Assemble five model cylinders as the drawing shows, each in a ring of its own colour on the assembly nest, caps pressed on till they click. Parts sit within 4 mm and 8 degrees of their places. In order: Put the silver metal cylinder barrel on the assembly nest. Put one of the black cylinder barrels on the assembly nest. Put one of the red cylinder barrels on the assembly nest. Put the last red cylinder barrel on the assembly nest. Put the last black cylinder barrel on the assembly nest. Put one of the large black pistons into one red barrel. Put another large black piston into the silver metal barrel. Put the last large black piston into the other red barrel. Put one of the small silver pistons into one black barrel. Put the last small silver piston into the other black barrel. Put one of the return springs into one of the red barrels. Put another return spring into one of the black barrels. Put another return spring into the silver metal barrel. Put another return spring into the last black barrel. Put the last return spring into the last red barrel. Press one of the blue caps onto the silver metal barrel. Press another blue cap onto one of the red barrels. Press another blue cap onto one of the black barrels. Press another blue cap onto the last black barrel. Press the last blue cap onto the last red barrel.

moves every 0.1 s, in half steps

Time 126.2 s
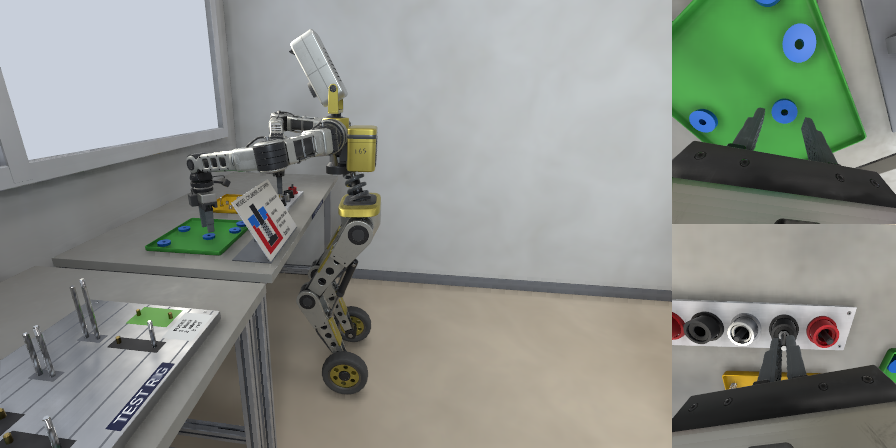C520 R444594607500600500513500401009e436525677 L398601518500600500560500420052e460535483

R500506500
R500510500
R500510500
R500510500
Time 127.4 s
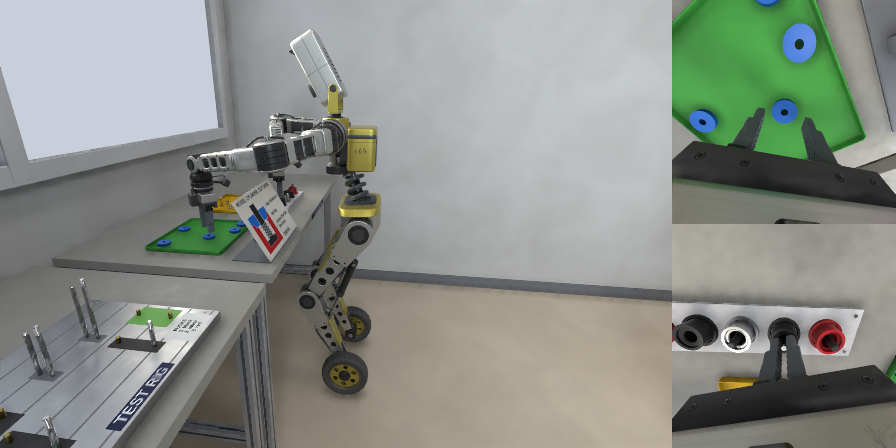C520 R444598607500600500513500401009e436527677 L398601518500600500560500420052e460535483

R500504500
R500504500
R500500500
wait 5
R500500500500500500517
hold
hold
hold
hold
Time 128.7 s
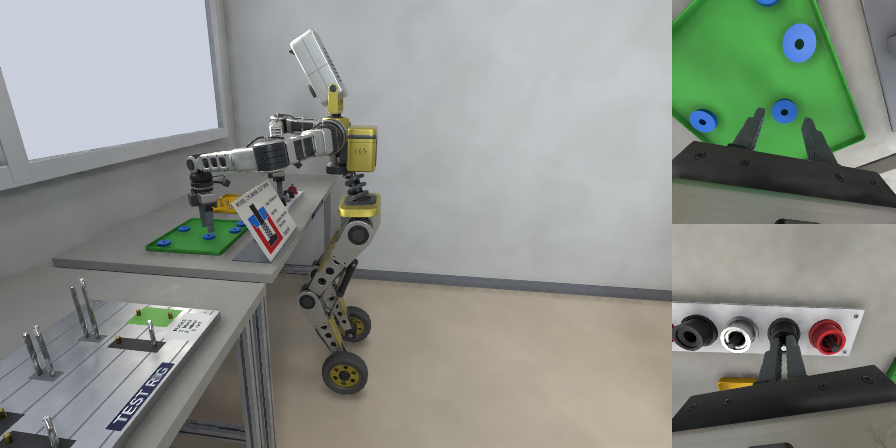C520 R444599607500600500513500401009e436527677 L398601518500600500560500420052e460535483

hold
hold
hold
R500496500
R501486502
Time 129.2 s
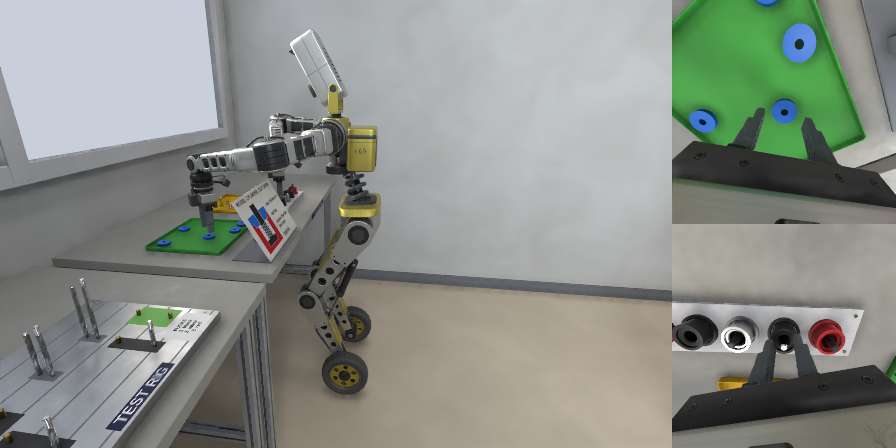C520 R444598607500600500513500401026e436527677 L398601518500600500560500420052e460535483

R501478502
R500478500
R499484498
hold
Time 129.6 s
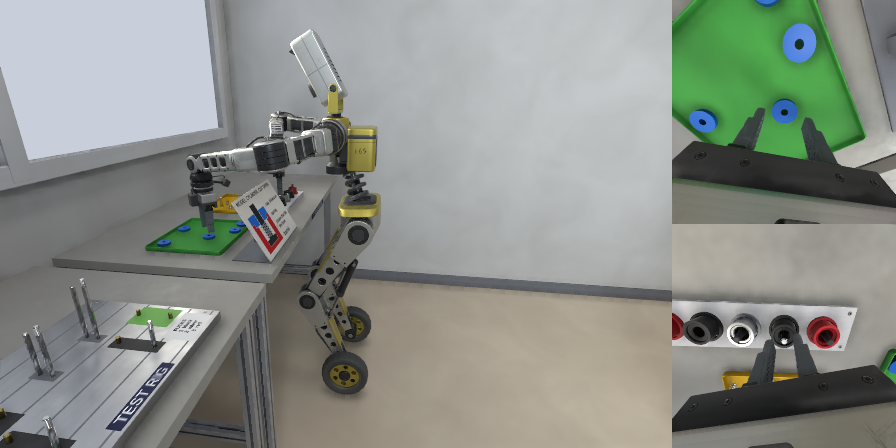C520 R444594607500600500513500401026e436525677 L398601518500600500560500420052e460535483

hold
hold
R489496502
R477492501
R461490501
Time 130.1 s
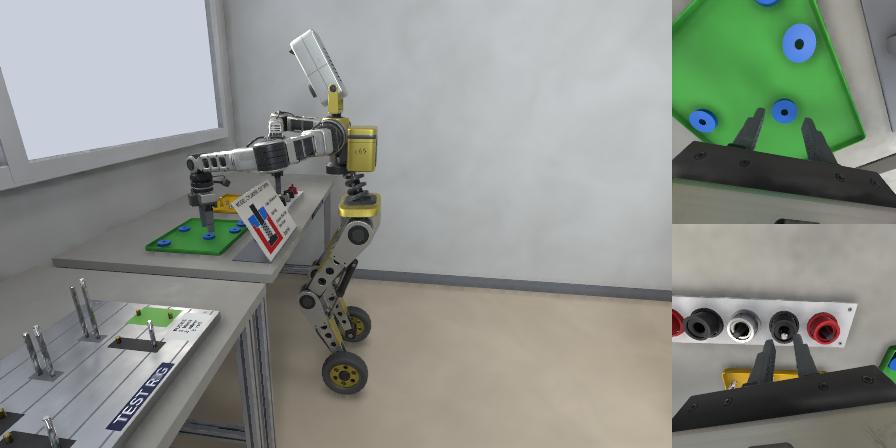C520 R442593607500600500513500401026e436525678 L398601518500600500560500420052e460535483

R449492502
R436492503500498500500
R424494504
R415496505500498500500
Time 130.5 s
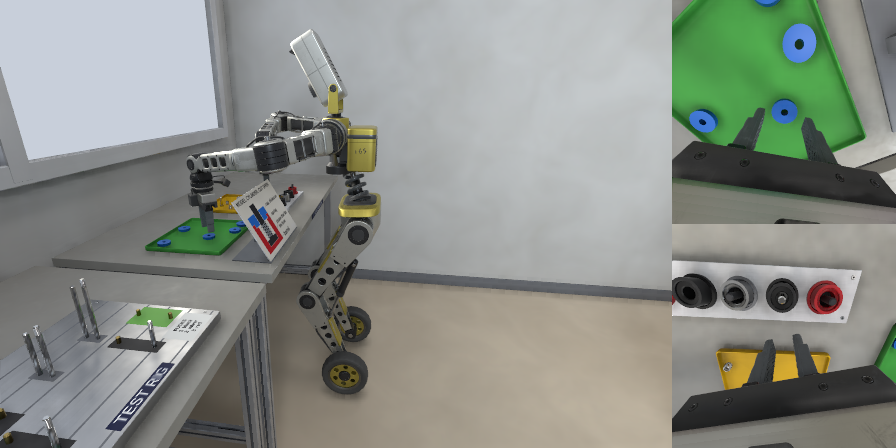C520 R428591607500600500514500401026e437525678 L398601518500600500560500420052e460535483

R412498504500498500500
R412500504500498500500
R411500505501498502500
R411500505501498502500
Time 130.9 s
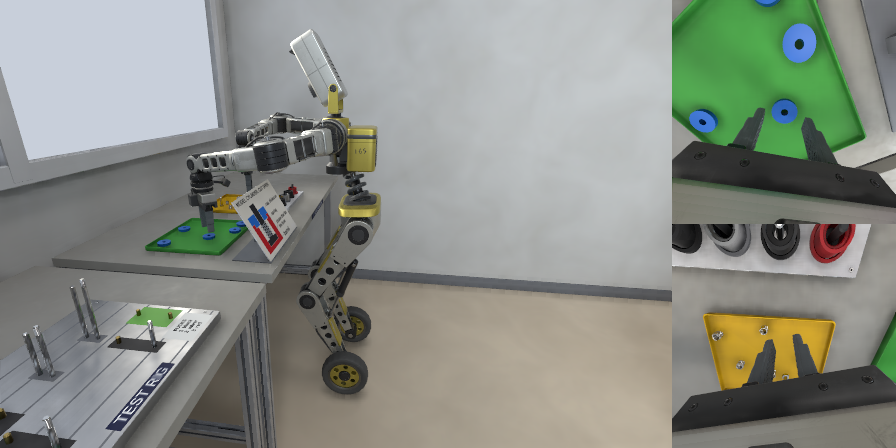C520 R409591608501600500515500401026e436527674 L398601518500600500560500420052e460535483

R412500504500498500500
R417502503498496501500
R422504505
R429508505
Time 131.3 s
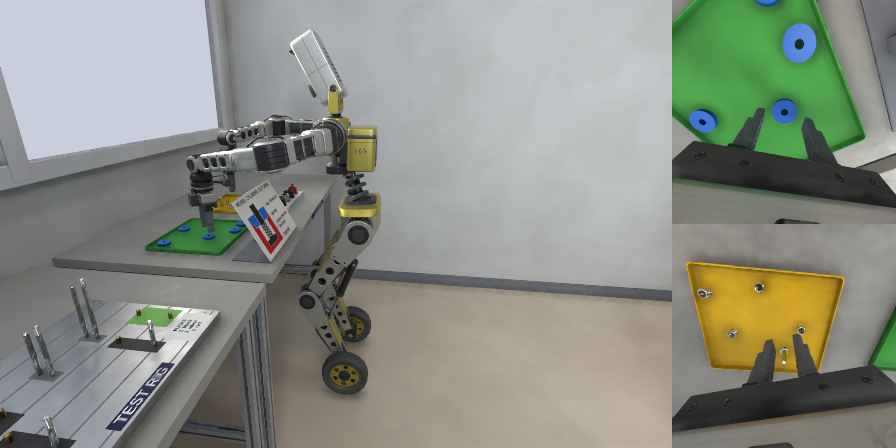C520 R391592609501600500517499401026e434529666 L398601518500600500560500420052e460535483

R440510503501498502500
R453514501
R465516501
R479518501
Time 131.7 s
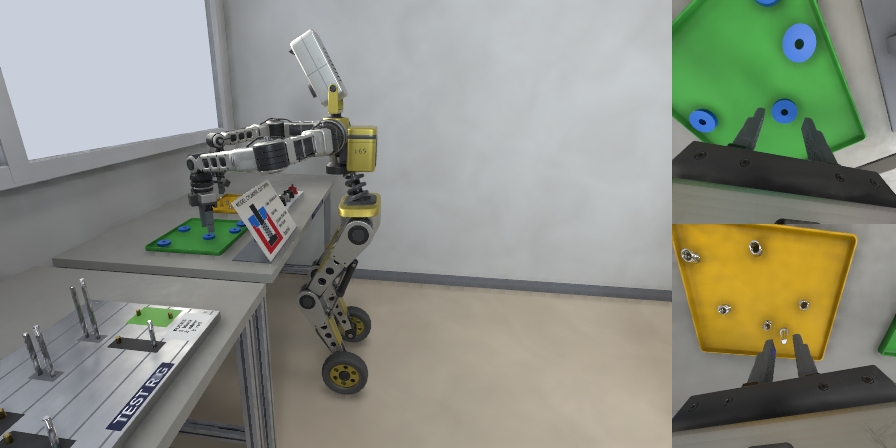C520 R381594610501600500518500402026e434532657 L398601518500600500560500420052e460535483

R490518499
hold
hold
R500500500
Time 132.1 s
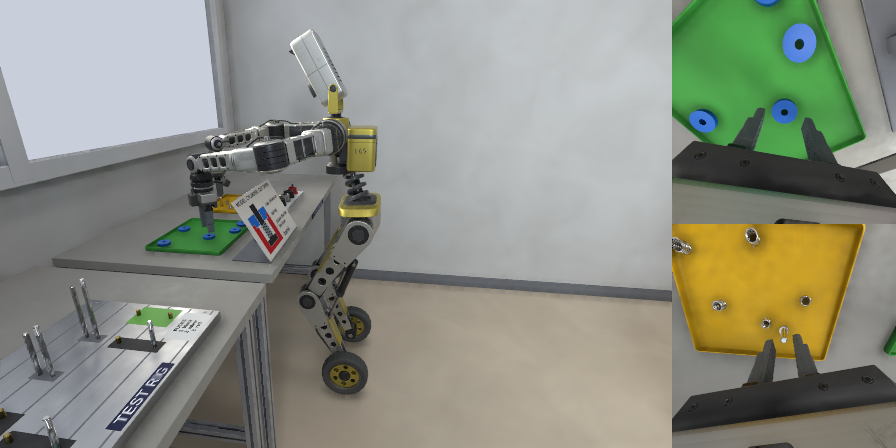C520 R379597610500600500518500402026e434534656 L398601518500600500560500420052e460535483

hold
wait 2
R500510500
R500522500
R500526500
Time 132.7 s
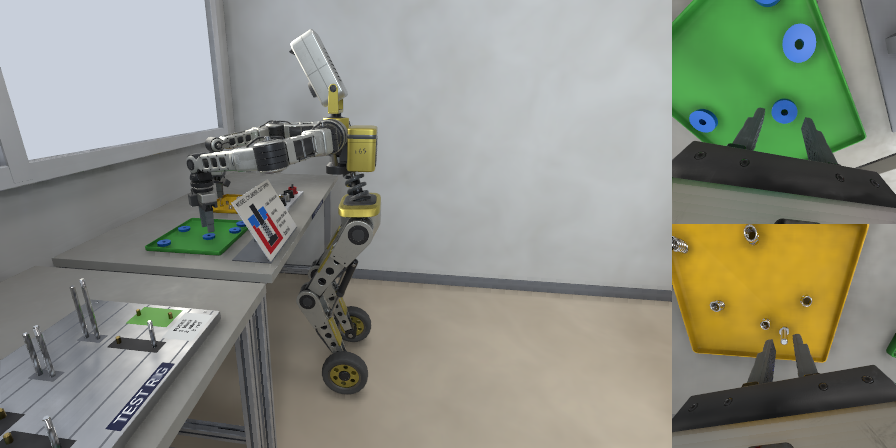C520 R379599610500600500518500402026e434535656 L398601518500600500560500420052e460535483

R500520500
R500510500
hold
hold
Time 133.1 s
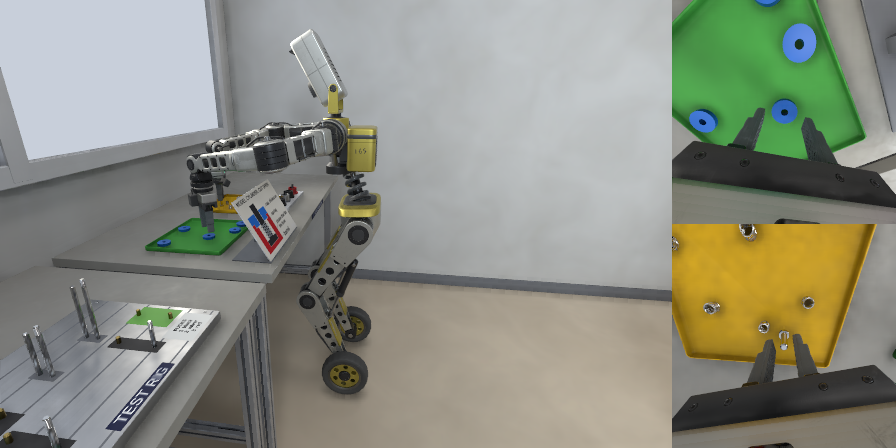C520 R379602610500600500518500402026e434536655 L398601518500600500560500420052e460535483

R500500500500500500495
hold
R500500500500500500495
R500500500500500500495
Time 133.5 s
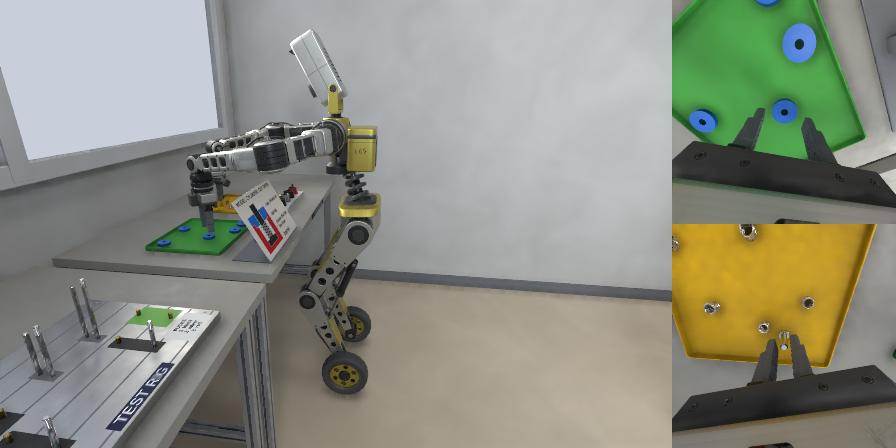C520 R379602610500600500518500402016e434536655 L398601518500600500560500420052e460535483

R500500500500500500495
R500500500500500500495
R500500500500500500496
R500500500500500500497
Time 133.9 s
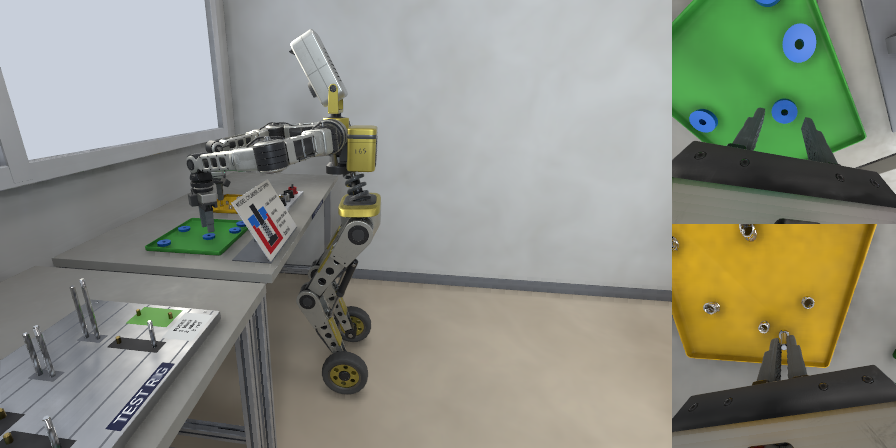C520 R379602610500600500518500402009e434536655 L398601518500600500560500420052e460535483

hold
R500500500500500500497
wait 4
R500488500
R500474500
R501458502
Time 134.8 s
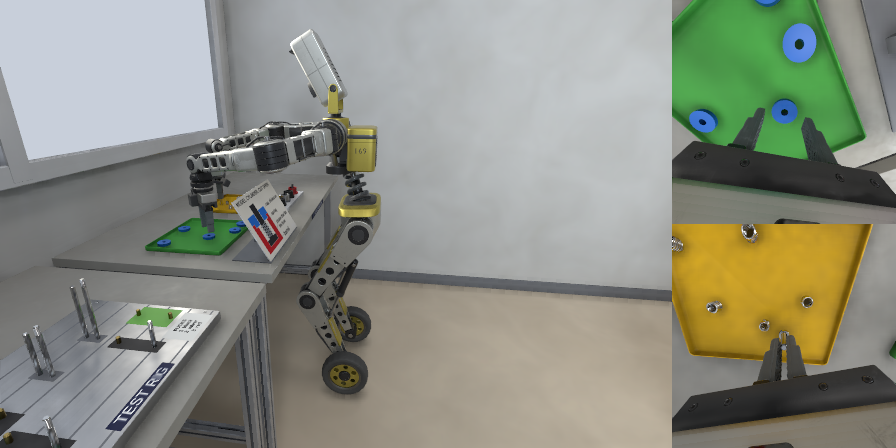C520 R379599610500600500518500402009e434535656 L398601518500600500560500420052e460535483

R507450503
R518450505
R529456512500502500500
R546466520500504500500
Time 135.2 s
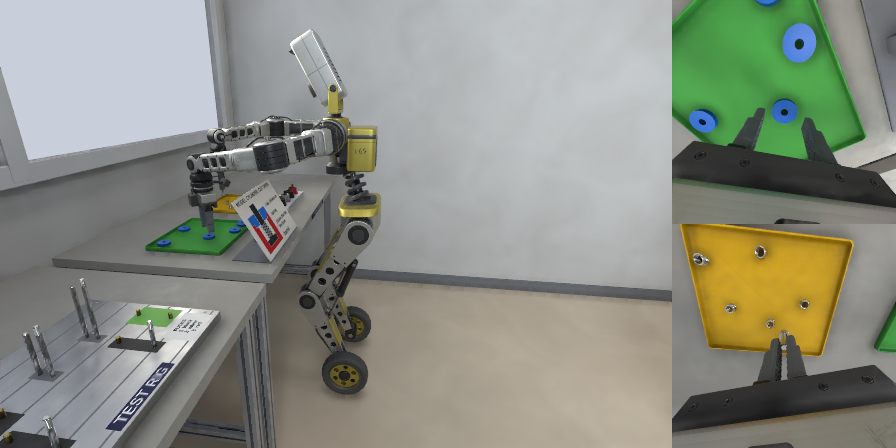C520 R383589611500600500517500402009e434529662 L398601518500600500560500420052e460535483

R561474528500506500500
R573484532499506498500
R584492534499506498500e519478578
R589498538500506500500
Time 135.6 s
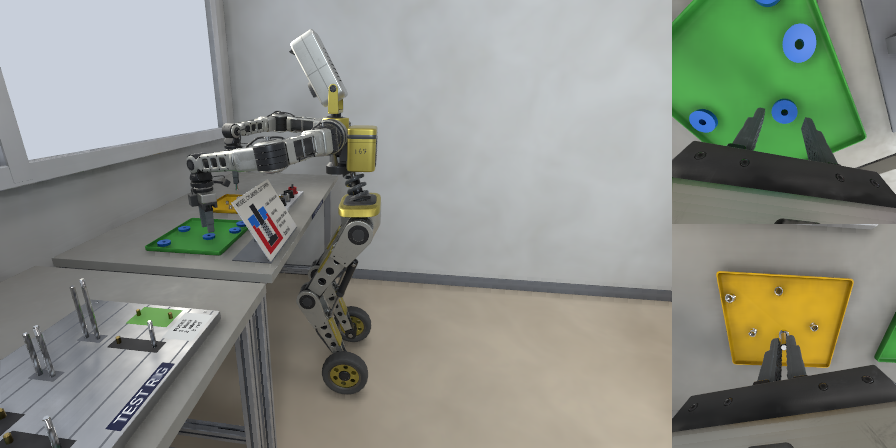C520 R398585618499600500513500401009e437524679 L398601518500600500560500420052e460535483

R590502540501506497500
R589500538501506497500
R588500537501506497500
R588500537499506498500
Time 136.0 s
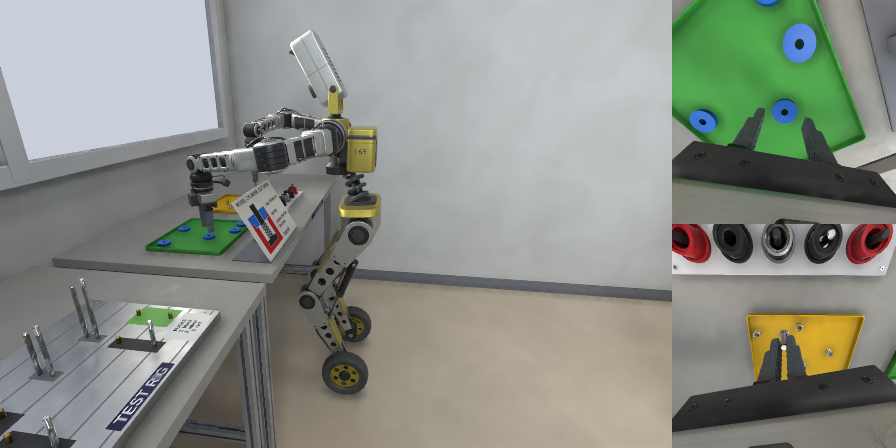C520 R417585626500600500509500400009e443522693 L398601518500600500560500420052e460535483

R588502537499508498500
R584502534502506499500
R580504532502506499500
R573504529501506497500
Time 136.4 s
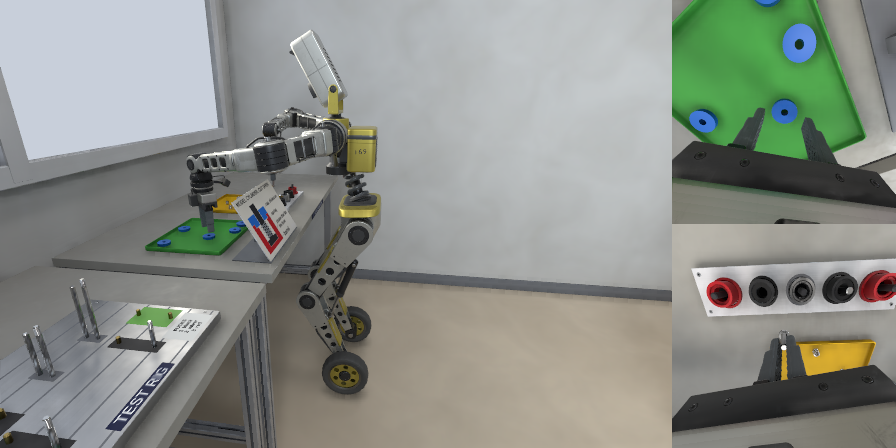C520 R435585634499600500504500400009e449521704 L398601518500600500560500420052e460535483

R562506527
R549508521500504500500e520498523
R540512515
R528514511
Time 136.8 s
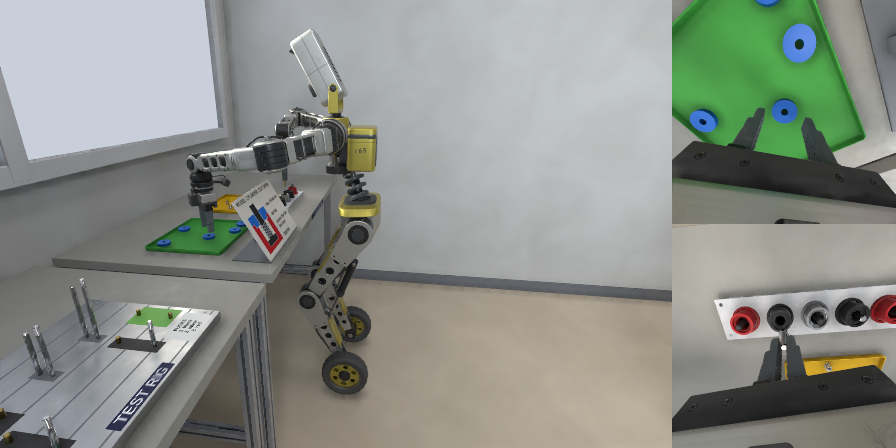C520 R447587639499600500501500400009e454522710 L398601518500600500560500420052e460535483

R516514506
R507508503501502497500
hold
hold
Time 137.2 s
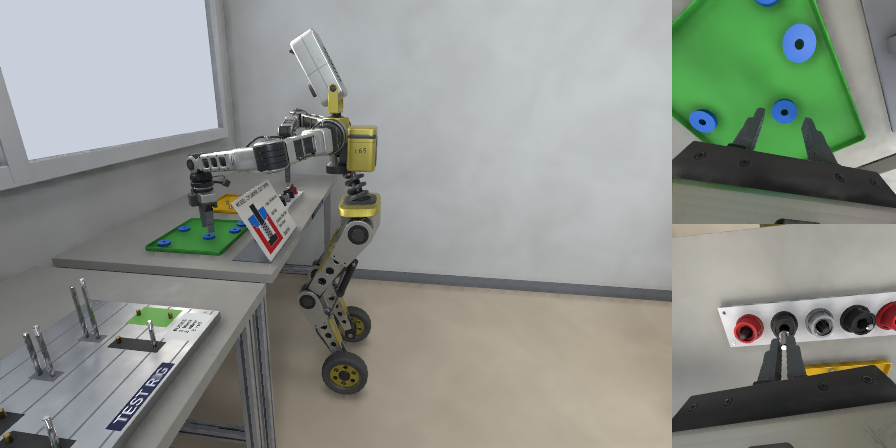C520 R449589639500600500500500400009e454523710 L398601518500600500560500420052e460535483

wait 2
R502502499
R503508498
R503510498
R502510499
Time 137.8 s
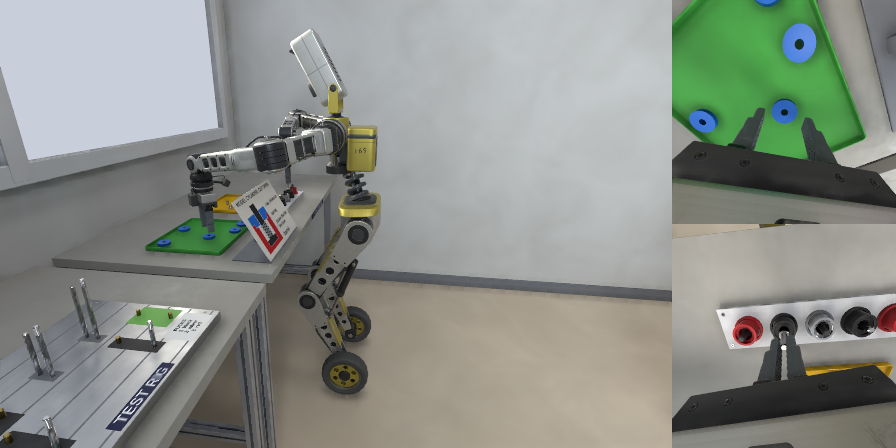C520 R449590639501600500500500400009e454524710 L398601518500600500560500420052e460535483

R500510500
R500510500
R500510500
R500508500
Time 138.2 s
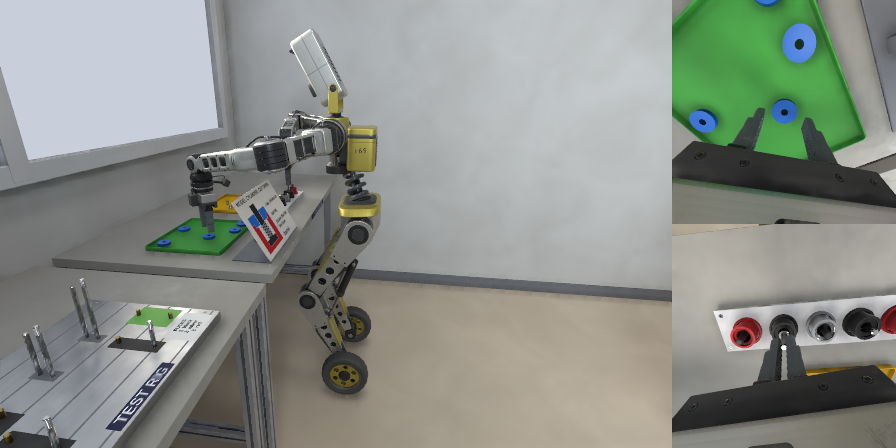C520 R449592639500600500500500400009e454525710 L398601518500600500560500420052e460535483

R500506500
R500504500
R500504500
R500506500
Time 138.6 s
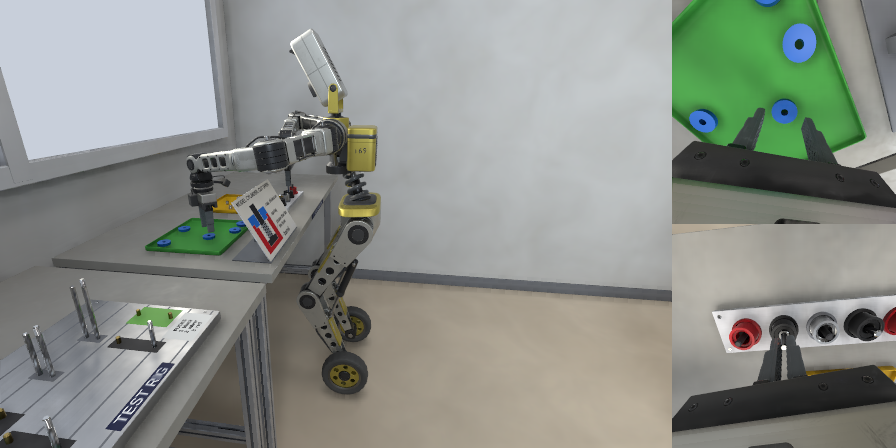C520 R449593639501600500500500400009e454525710 L398601518500600500560500420052e460535483

R500508500
R500508500
R500508500
R500510500
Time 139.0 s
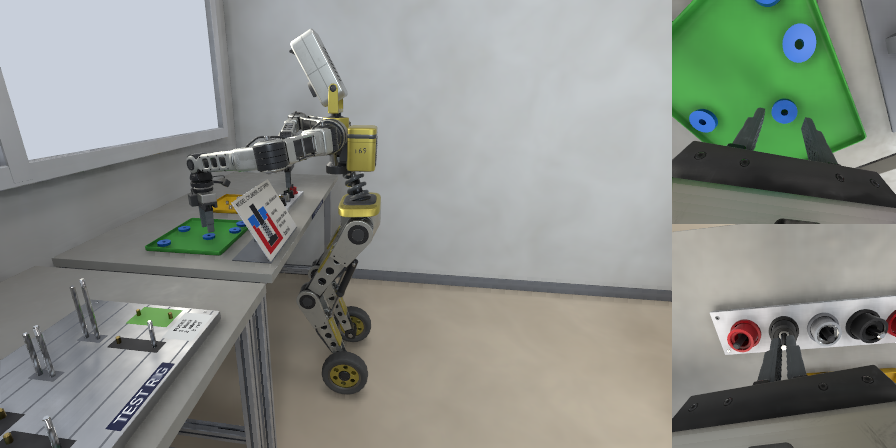C520 R449595639501600500500500400009e453527710 L398601518500600500560500420052e460535483

R500510500
R500510500
R500508500
hold
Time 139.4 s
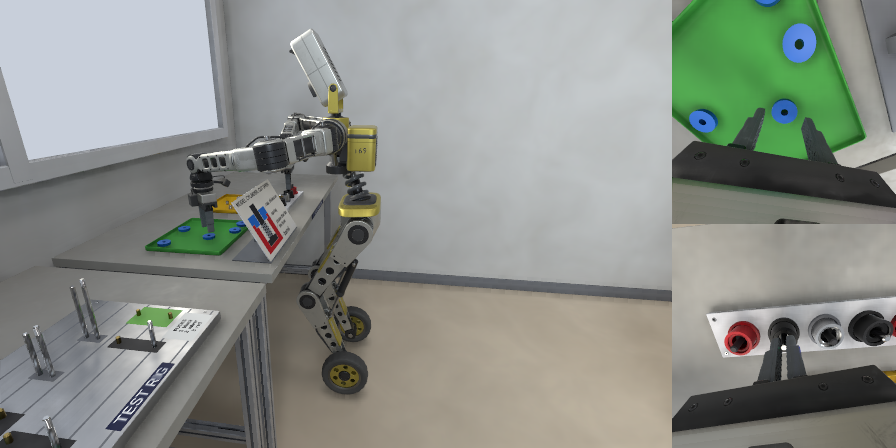C520 R449597639501600500500500400009e453528710 L398601518500600500560500420052e460535483

R498504501
hold
R500504500
hold
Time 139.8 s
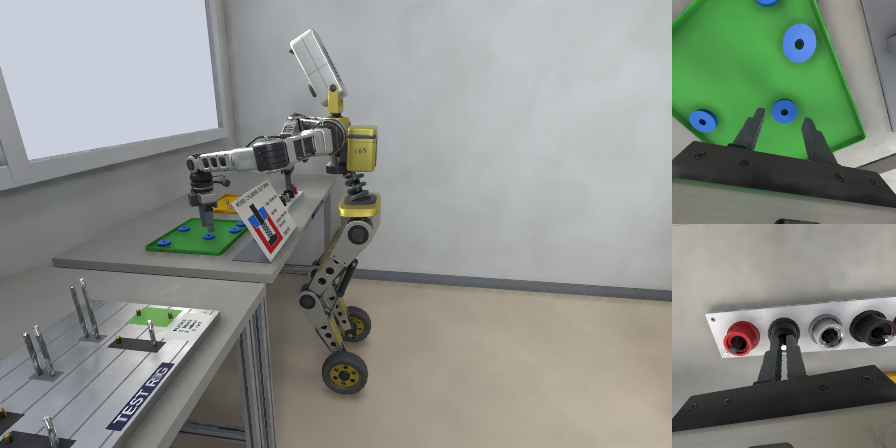C520 R449598639500600500500500400009e453528710 L398601518500600500560500420052e460535483

R500504500
R500504500
R500500500
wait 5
R500500500500500500517
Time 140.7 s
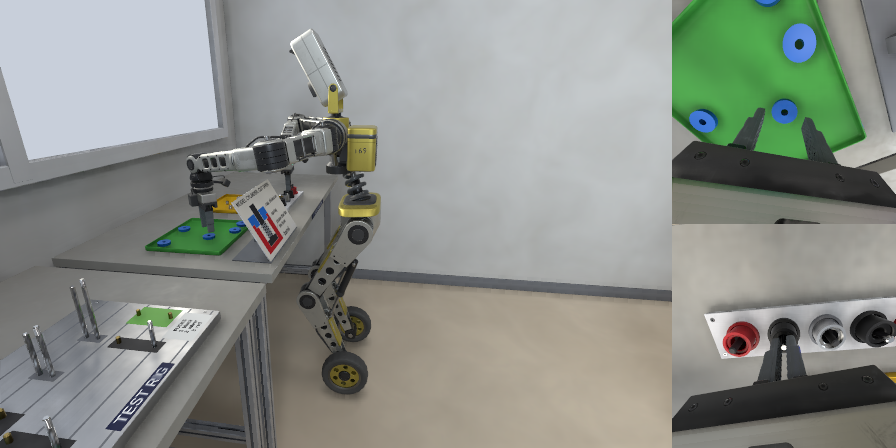C520 R449598639500600500500500400009e453528710 L398601518500600500560500420052e460535483

hold
hold
hold
hold
R500494500
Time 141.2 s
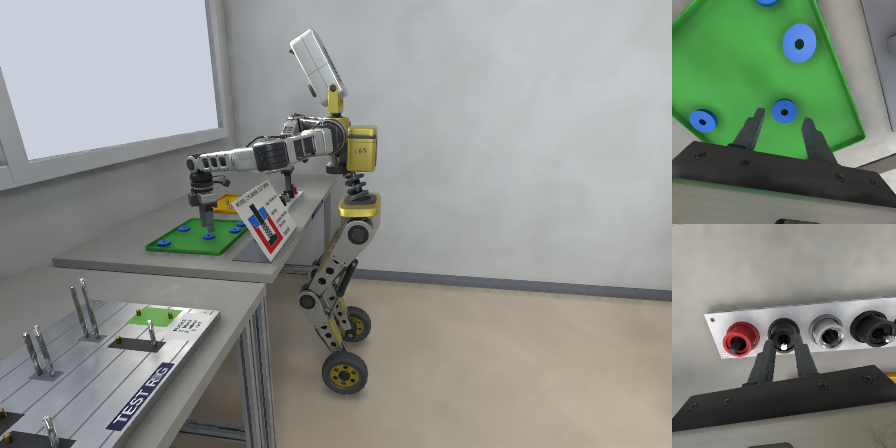C520 R449598639501600500500500400026e453528710 L398601518500600500560500420052e460535483

R502484499
R500478500
R500480500
R500486500
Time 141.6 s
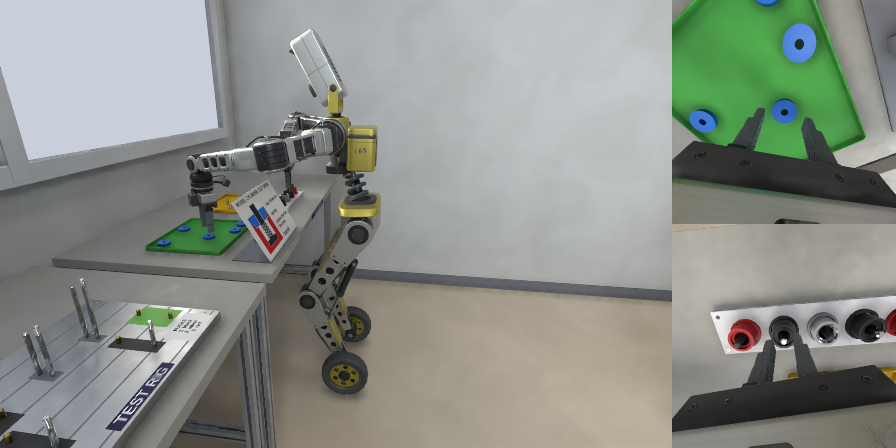C520 R449594639500600500500500400026e454526710 L398601518500600500560500420052e460535483

hold
hold
R498500501
R487498501500502500500
R475494502500506500500
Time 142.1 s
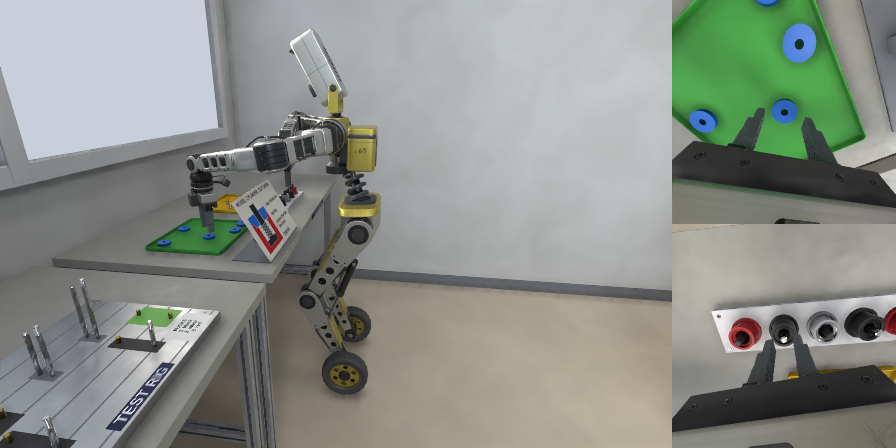C520 R448593639500600500500500400026e454526710 L398601518500600500560500420052e460535483

R471494502500512500500
R469496501500518500500
R469498501500526500500
R471498502501530502500
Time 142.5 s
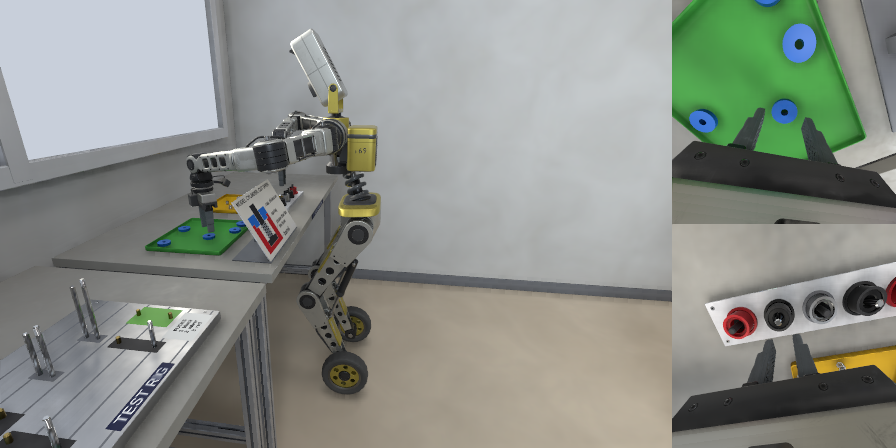C520 R442592639501600500486500401026e453526710 L398601518500600500560500420052e460535483

R473500503501532502500
R475500502500534500500
R476500499500534500500
R476500499500534500500
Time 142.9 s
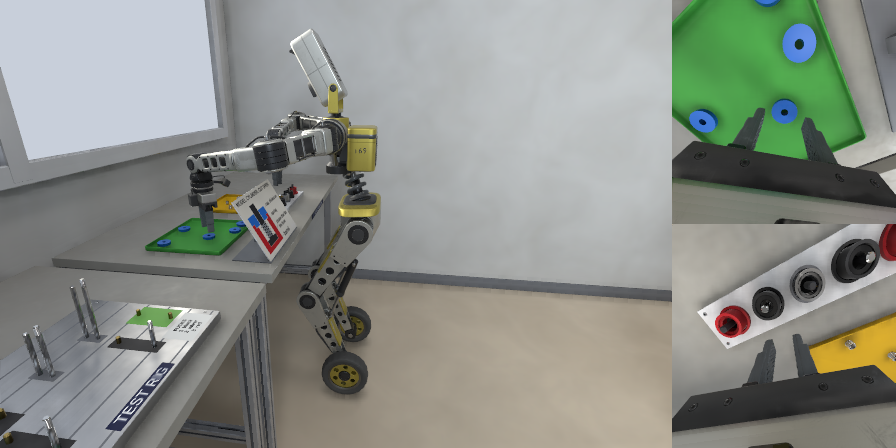C520 R436592640500600500462500407026e453526709 L398601518500600500560500420052e460535483

R475500502498534501500
R475500502498534501500e498494497
R475500502500536500500
R477500501500534500500
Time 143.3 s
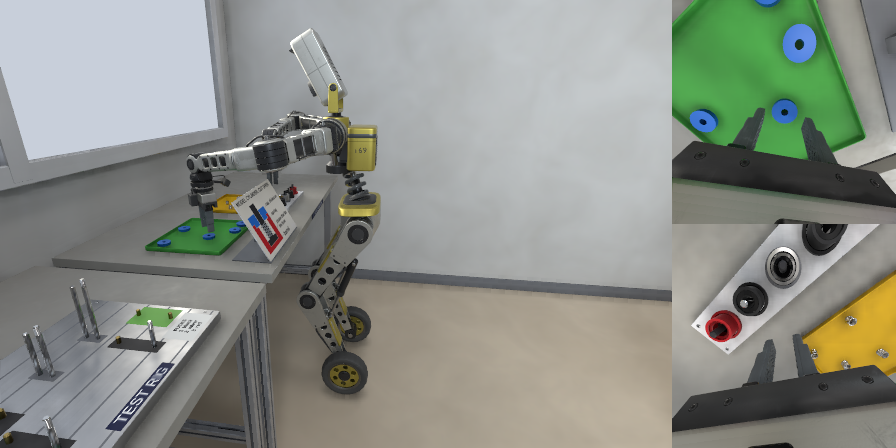C520 R431592640500600500439500420026e452525708 L398601518500600500560500420052e460534483

R477500501500534500500
R475500502500534500500
R477500501500534500500
R477500501501534502500
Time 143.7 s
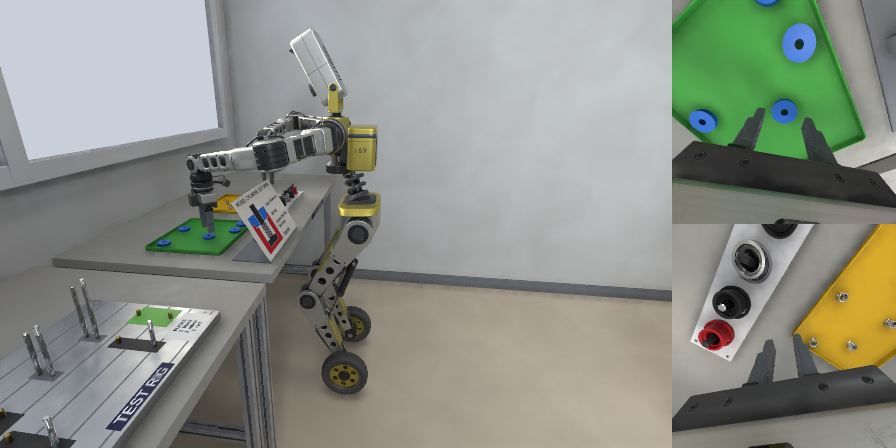C520 R425592640500600500421500438026e451526707 L398601518500600500560500420052e460534483

R474500500501534502500
R474500500500534500500
R475500502500534500500
R475500502500534500500
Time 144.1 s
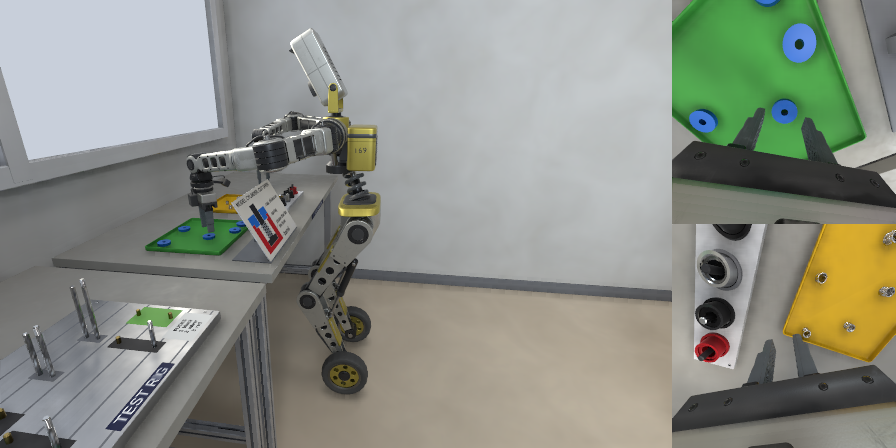C520 R420592640500600500408500461026e449526705 L398601518500600500560500420052e460534483

R475500502500534500500
R477500501500534500500
R477502501500532500500
R477502501500532500500
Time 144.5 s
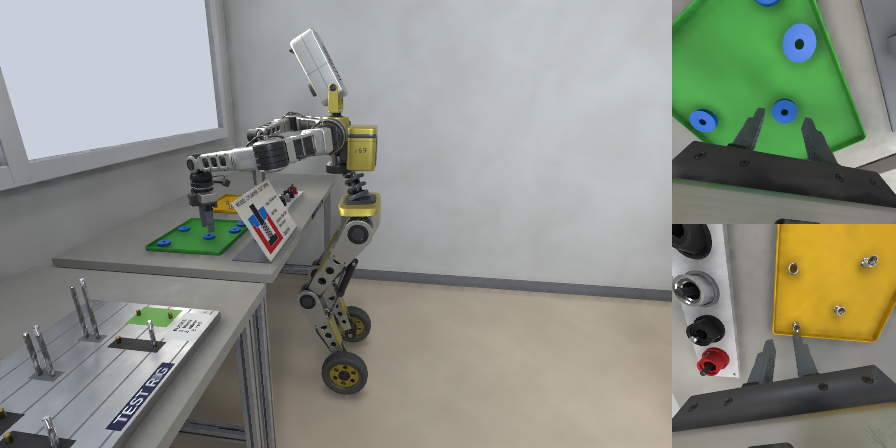C520 R415592640500600500401501485026e448527703 L398601518500600500560500420052e460534483

R478506500500530500500
R481510500501526502500
R484516501501520502500e496500493
R488524500498516501500
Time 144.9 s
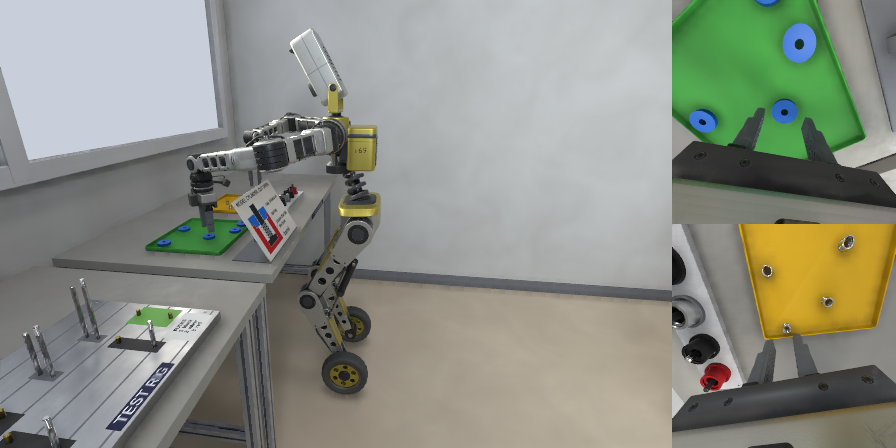C520 R411595640500600500400500505026e447527701 L398601518500600500560500420052e460535483

R493532500500510500500
R496536500500504500500
R498532501500502500500
R500524500
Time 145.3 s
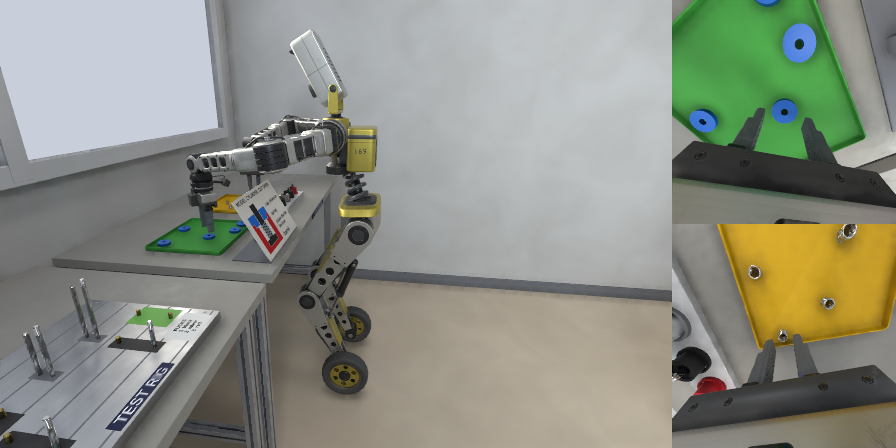C520 R409602641500600500400500510026e446531701 L398601518500600500560500420052e460535483

R502512499
hold
hold
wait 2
R501510502
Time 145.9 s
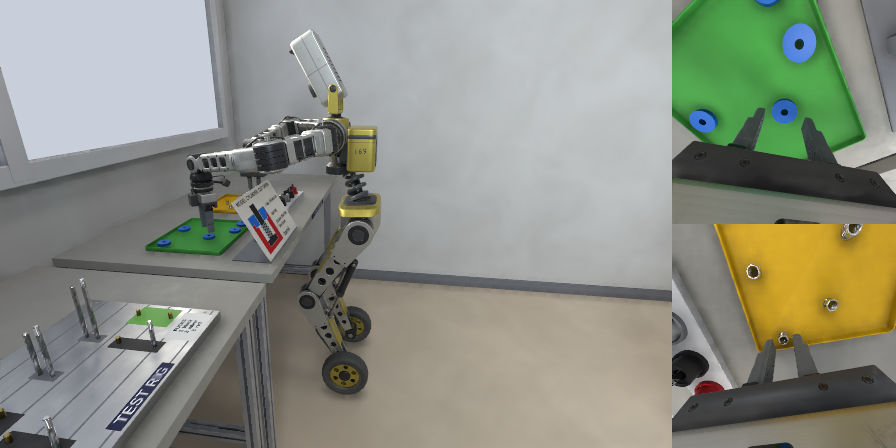C520 R410603640500600500400500510026e446532700 L398601518500600500560500420052e460535483

R501518502
R501520502
R502516499
hold
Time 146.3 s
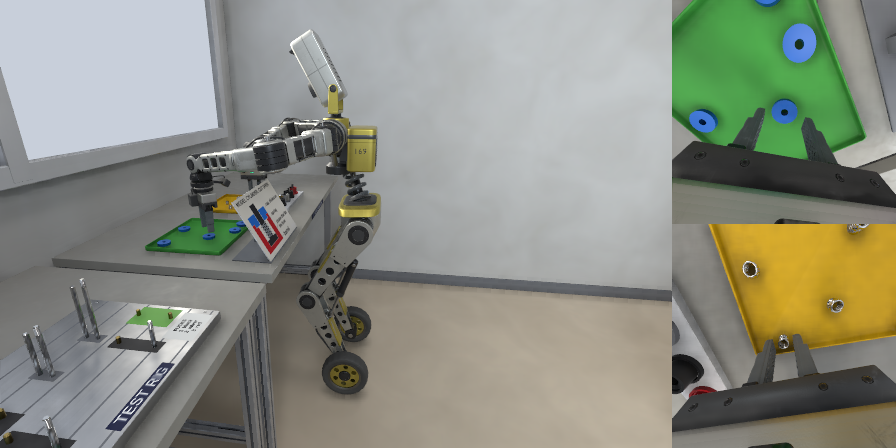C520 R410607641500600500400500510026e446533700 L398601518500600500560500420052e460535483

hold
hold
R500500500500500500497
hold
hold
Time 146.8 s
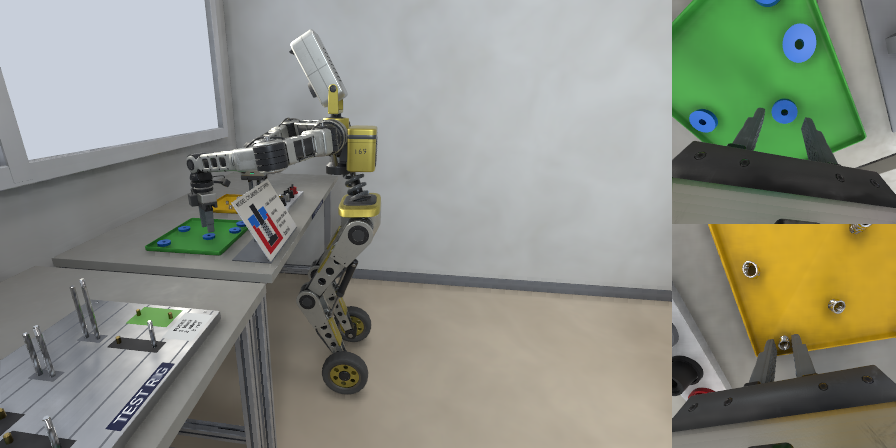C520 R410607641500600500400500510023e446534700 L398601518500600500560500420052e460535483

R500500500500500500497
hold
R500500500500500500497
hold
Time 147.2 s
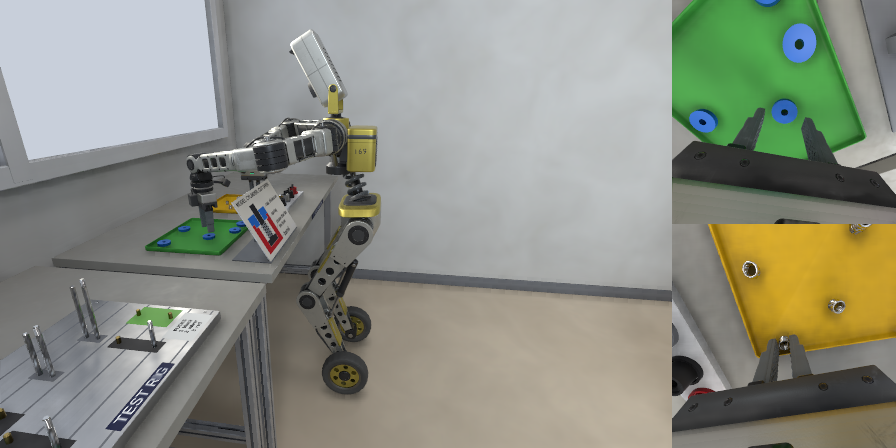C520 R410607641500600500400500510017e446534700 L398601518500600500560500420052e460535483

R500500500500500500497
hold
R500500500500500500497
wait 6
R500490500
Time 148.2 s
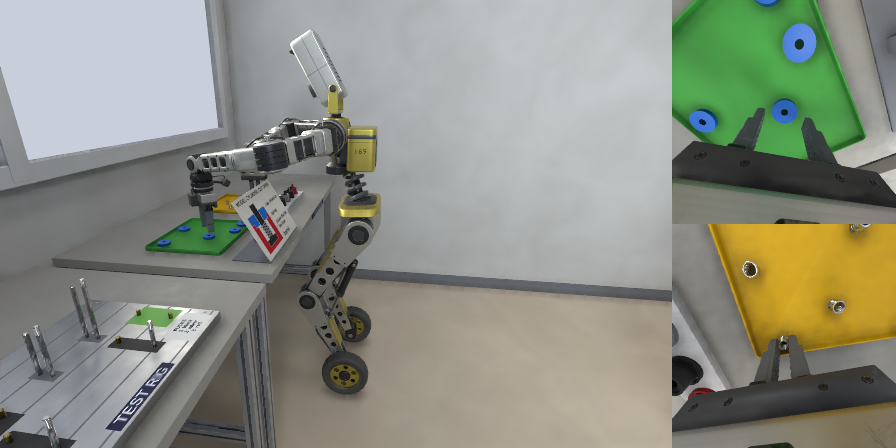C520 R410607641500600500400500510014e446534700 L398601518500600500560500420052e460535483

R500476500
R500460500
R501450502
R504444502500496500500
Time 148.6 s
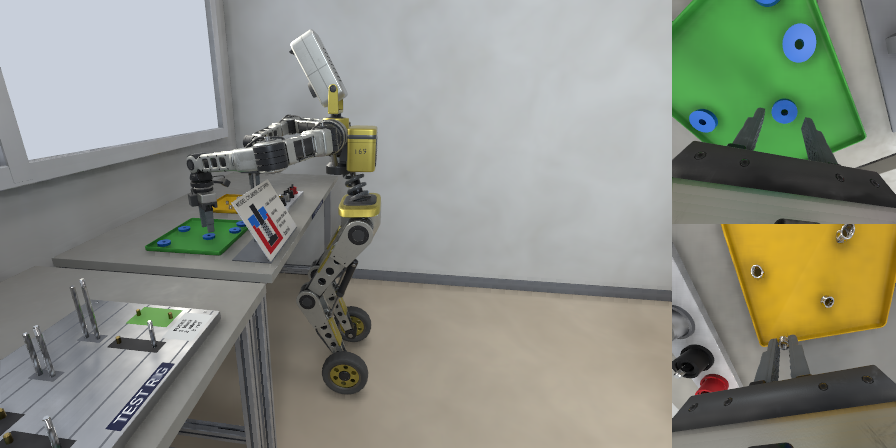C520 R410598641500600500400500510014e447530701 L398601518500600500560500420052e460535483

R509446504500490500500
R515458505500486500500
R520472506500482500500
R525484510500476500500
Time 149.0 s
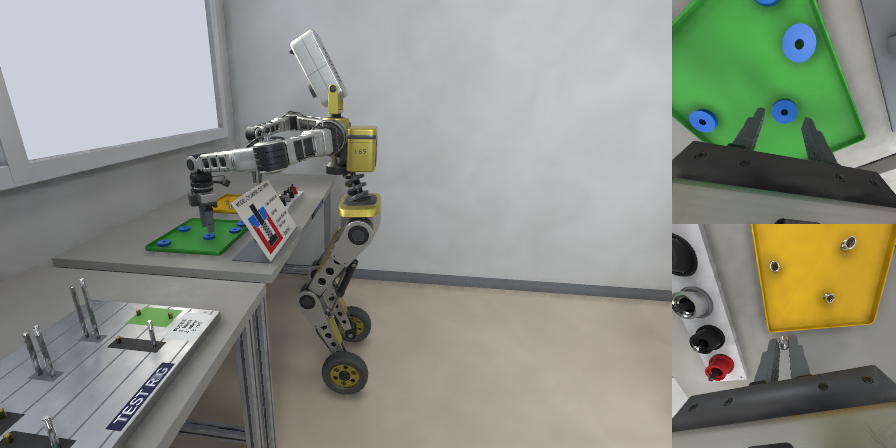C520 R414590642500600500400500498014e449526704 L398601518500600500560500420052e460535483

R531490511500470500500
R534496512500468500500
R534498512502468499500e515492516
R534500512502468499500
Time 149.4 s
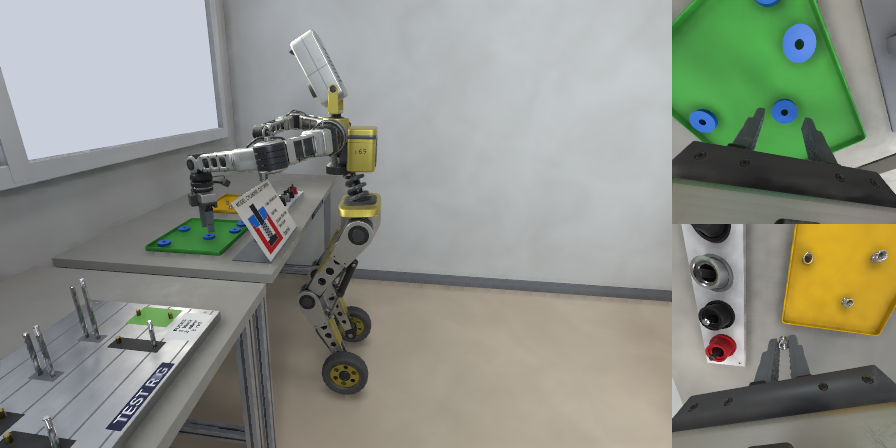C520 R421589645500600500403500474014e452525708 L398601518500600500560500420052e460535483

R535500513499468498500
R535500513499468498500
R535500513500466500500
R536500512500466500500
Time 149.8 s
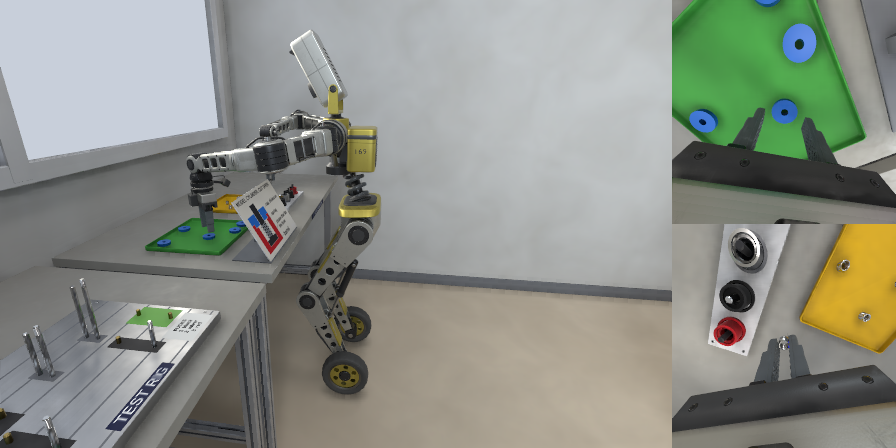C520 R428589647500600500413500451014e457525713 L398601518500600500560500420052e460535483

R536500512500468500500
R535500513500468500500
R535500513502468499500
R536500512502468499500
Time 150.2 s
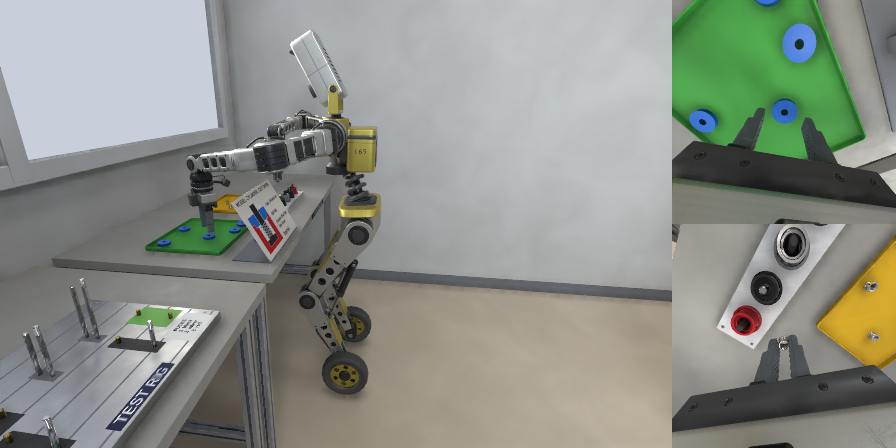C520 R436589650500600500427500431014e461525717 L398601518500600500560500420052e460535483

R535500511500468500500e520494516
R534500512500466500500
R534500512500468500500
R534502512501470497500
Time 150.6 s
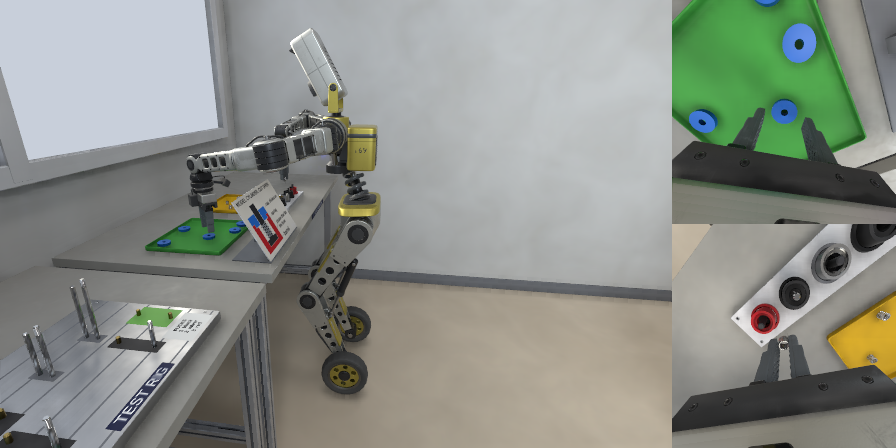C520 R444589653500600500446500416014e466525720 L398601518500600500560500420052e460534483

R531500511499470498500
R528502511500474500500
R524502508500478500500
R519504507502482499500
